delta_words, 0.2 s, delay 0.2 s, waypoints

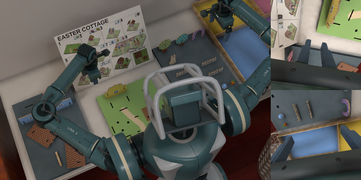R 316 1367 1031, 0 100 0, -41 0 91, 110. L -241 1442 832, 0 100 0, 41 0 -91, 24. Base. Camera 1614, -4 88 47, 100 4 0

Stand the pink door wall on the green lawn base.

R right 0 tipaway 0 L left 97 up 8 away 4 tipaway 0 B500500500
